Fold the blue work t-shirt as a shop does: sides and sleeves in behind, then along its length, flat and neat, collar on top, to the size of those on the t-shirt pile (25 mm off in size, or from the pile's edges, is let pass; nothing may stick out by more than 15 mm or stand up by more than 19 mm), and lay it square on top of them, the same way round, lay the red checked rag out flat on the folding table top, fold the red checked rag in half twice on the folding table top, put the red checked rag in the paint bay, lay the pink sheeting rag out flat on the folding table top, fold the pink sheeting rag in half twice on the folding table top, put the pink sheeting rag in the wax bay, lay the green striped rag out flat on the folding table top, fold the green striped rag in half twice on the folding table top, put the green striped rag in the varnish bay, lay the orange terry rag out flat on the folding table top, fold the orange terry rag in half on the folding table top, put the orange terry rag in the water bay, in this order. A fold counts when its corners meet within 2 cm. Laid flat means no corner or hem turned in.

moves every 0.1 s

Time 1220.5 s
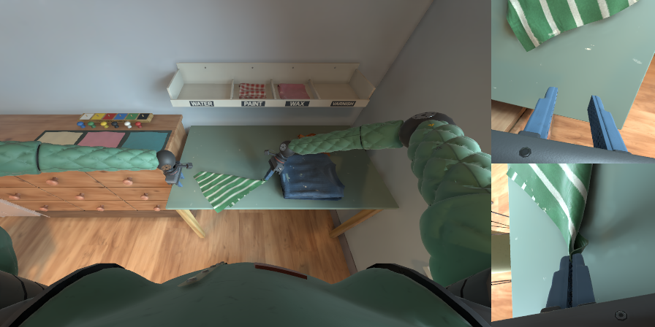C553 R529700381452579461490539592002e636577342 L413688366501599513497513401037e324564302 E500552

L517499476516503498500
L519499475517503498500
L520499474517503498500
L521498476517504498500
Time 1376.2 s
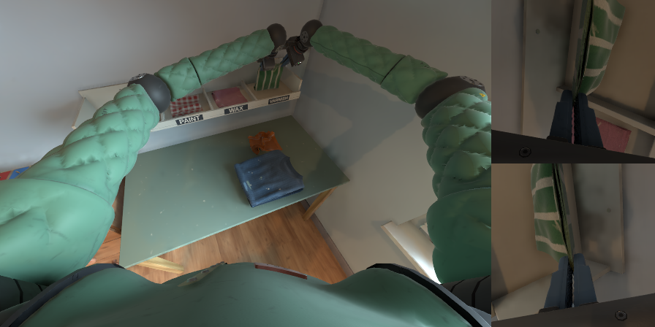C553 R548587486468576557465435567005e632554346 L520587476486576564518565427005e425561366 E500552

R500463491496500498500 L499463490496500498500
R502464483495500497500e492482506 L501463481495499498500e510485502
R505473474494500497500e500485501 L504472473494499498500e507488501
R508483467495500498500e507494496 L507483468494500498500
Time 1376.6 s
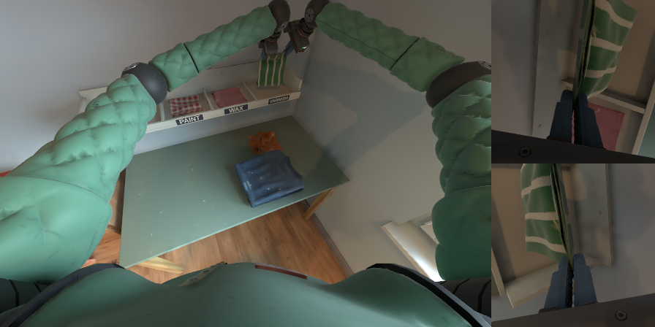C553 R549573480470580552464441572005e634545345 L522573470488580558520560422005e425554367 E500552

R511493462495500498500e514500491 L510492462495500498500
R512498460495500498500e515500489 L512498460495500498500
R512505461494500498500 L511505461495500499500
R512512465494500498500 L509511464495500499500
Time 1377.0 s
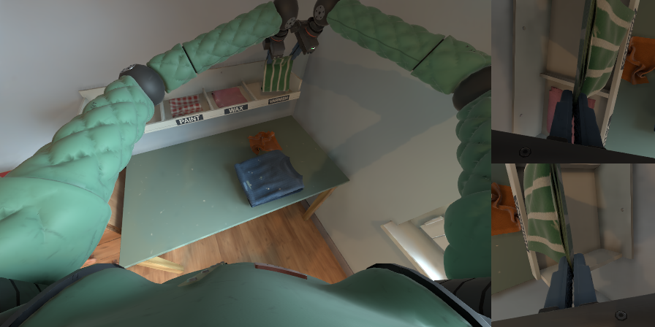C553 R554573464473585546463447576005e645544338 L527572454491584553521553418005e422556367 E500552

R509522471494500497500 L507521471494499498500
R506531477495500497500 L506530477494499498500
R503536487495500498500e498516501 L503536486495500498500
R501538495496500498500e493515505 L500538494496500499500
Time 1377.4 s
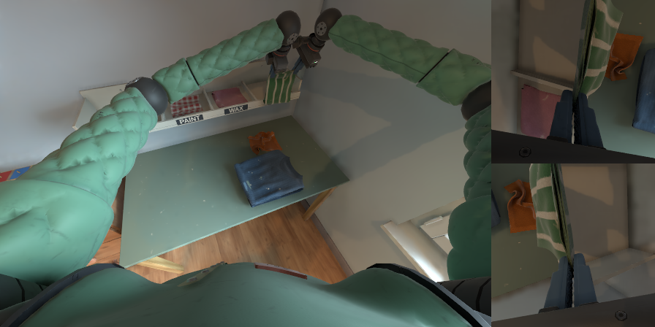C553 R557585455475589539461454580005e649549334 L530585445493588546523546414005e421565366 E500552

R499539498496500498500e489515509 L499540497496500499500
R499539498496500498500 L499539497496500499500
R497533501497500498500 L497533500497500499500
R496527505498500498500 L496527505497500499500
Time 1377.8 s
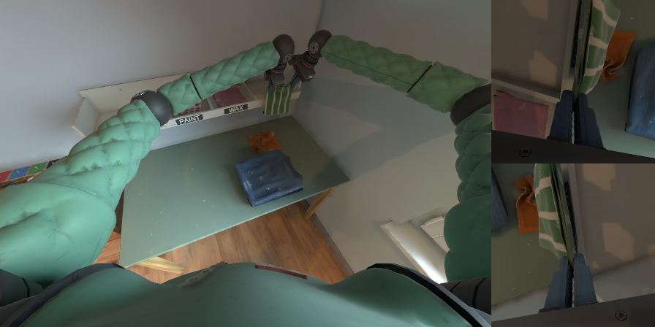C553 R557601455477591534460459582005e647554335 L530601445495591541524541412005e421574364 E500552

R493525512498500499500 L493524513498500499500
R491520519498500499500 L491521519498500499500
R490513523 L490514523
R490507522499500499500e468505522 L489507523e513497502
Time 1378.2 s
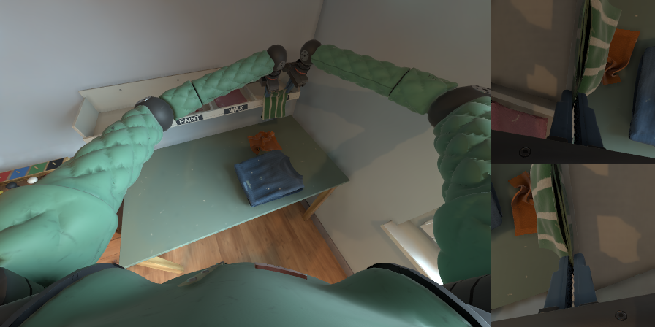C553 R554611463478592531459462583005e639558341 L527611453496592538524538411005e423578364 E500552

R490502522 L489503524
R490499523 L489500524500500499500
R489502524 L489501524
R490502524 L489501525
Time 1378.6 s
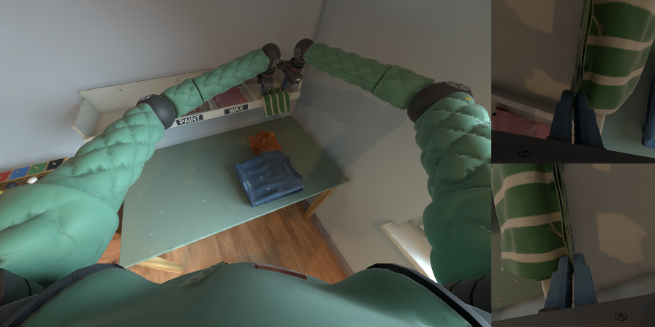C553 R550613474478593530459463583005e629559348 L523613464496593538524537410005e425576364 E500552

R490502524 L489503524
R490502522 L490503522
R491502520e461504518 L491503521
R491502519e459504518 L491502520
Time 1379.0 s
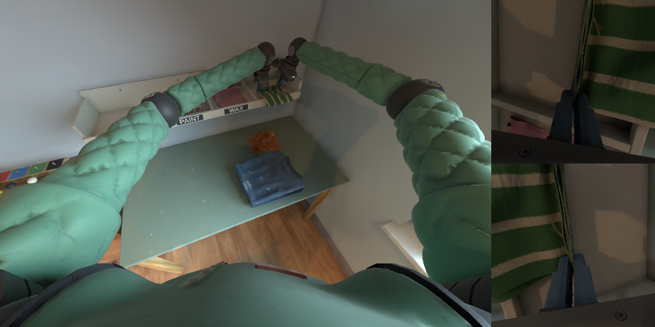C553 R546615484478593530459463583005e618559354 L519615474496593537524537410005e429574364 E500552

R491502519e456506518 L491502519
R490503518 L490502519
R490502519 L491503519
R491503519 L491502518
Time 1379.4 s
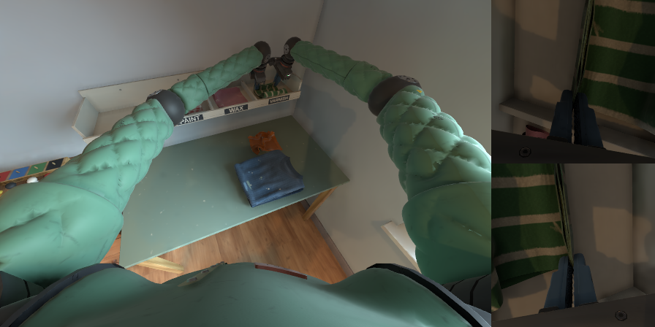C553 R543617493478593530459463583005e606560359 L515617484496593537524537410005e434573365 E500552

R491503517 L491503517
R491503516 L491503517
R492503516 L491504516
R492503515 L493504515
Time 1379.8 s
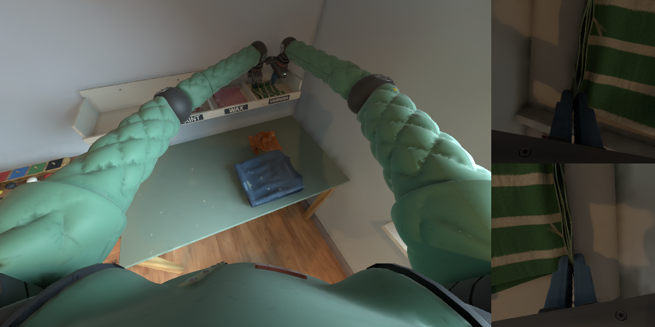C553 R539619502478593530459463583005e591560363 L512620492496593538524537410005e441571365 E500552

R493502511 L494503512
R495501506 L495501508
L496500503
hold
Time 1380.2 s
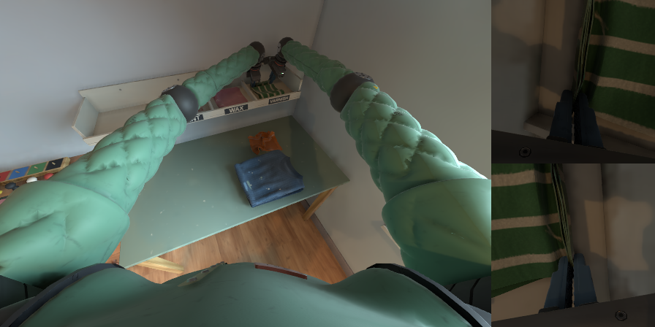C553 R538621507478593530459463584005e581560365 L511621497496593538524537410005e446570365 E500552

hold
hold
hold
hold
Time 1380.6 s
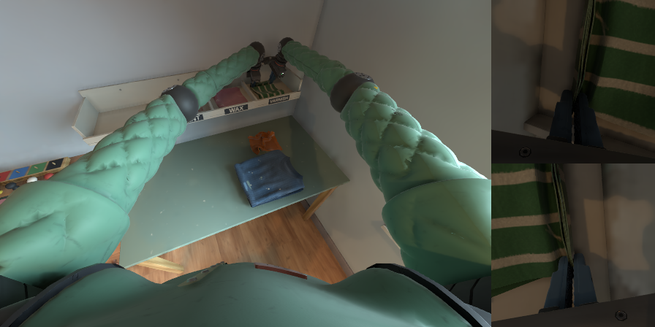C553 R538621507478593530459463584005e580560365 L511621497497592538524538411005e446570365 E500552

R497496496501500500515 L498497498500500500510
R497495497500500500513 L498495499500500500513
R497493497 L497493500
R496489496501500500500 L497490500501500501511
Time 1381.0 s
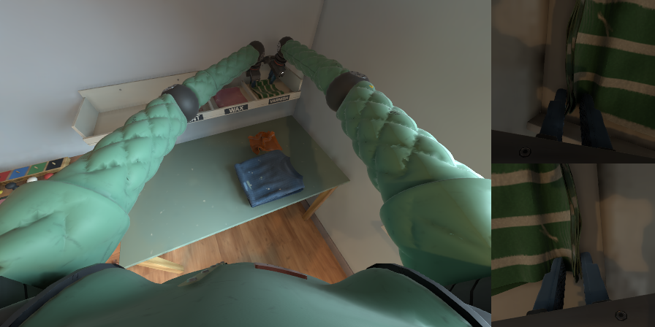C553 R537620508478593530459463584019e576560365 L510621498496592538524538411018e447569365 E500552

R499486495502500500500 L498488499
R498483494503499500504 L500486498502500500500
R495481493 L500484499502500500500
R492479494502499501506 L498483500502500500504
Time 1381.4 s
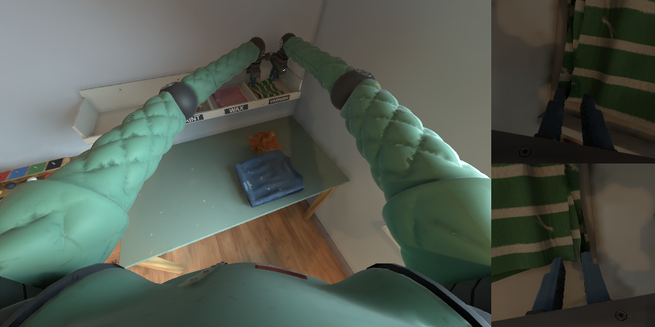C553 R540616509478592532460461583022e580558365 L510616498495592540524540411019e446567366 E500552

R489477494502499501500 L498480498
R491475492502499500500 L497477495501500500500e519485502
R494472489502498500500 L500473493501500501500
R498471487502499501504e494490503 L501471491501500501504
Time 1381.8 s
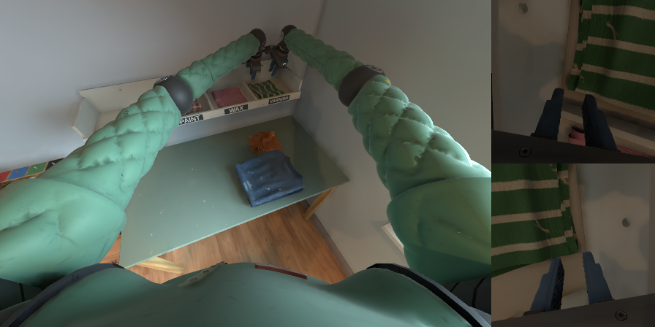C553 R538607507477591534460459582024e587555364 L510607497494591542523542412023e443562366 E500552

R502471487 L505472487501500500500
R506470488502500501500 L503473486501500500500
R505471485 L504473485501500500500
R505473483 L505474485501500500500
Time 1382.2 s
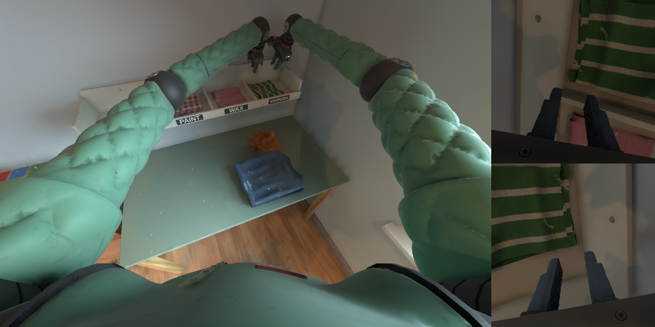C553 R540595502476590536460457581028e599550362 L512595492494590543523544413027e437559367 E500552

R502481488 L503483489
R500493495500500500506 L499493495500500500506
hold
L498500500500500500497
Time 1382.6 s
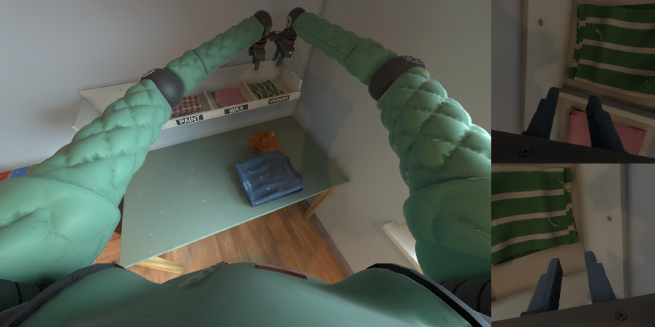C553 R541591500476590537460457581029e602548361 L513591490494590544523544413033e436558367 E500552

hold
R499497497500500500497 L499498497
hold
hold
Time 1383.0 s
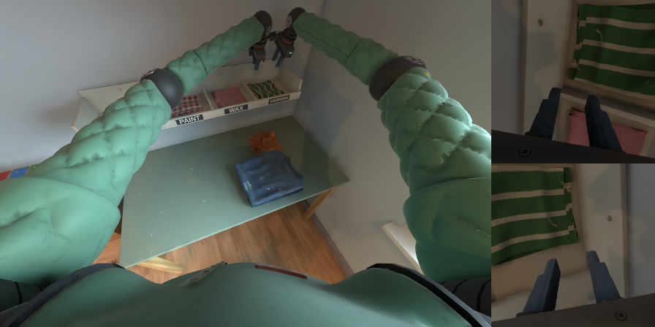C553 R541591499476590536460457581031e603548360 L513592490494590544523544413030e436558367 E500552

hold
hold
hold
hold
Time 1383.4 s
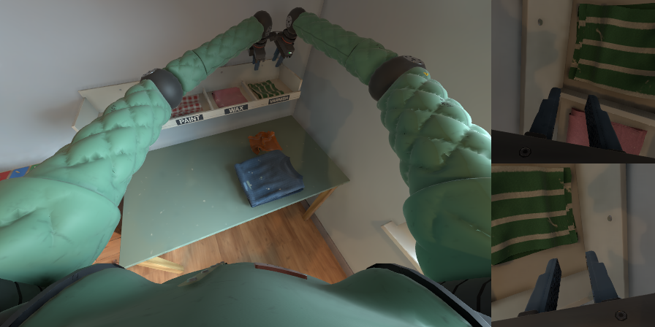C553 R541591500476590536460457581031e602548360 L513592490494590544523544413030e436559367 E500552

hold
hold
R498497499
hold
R498498498
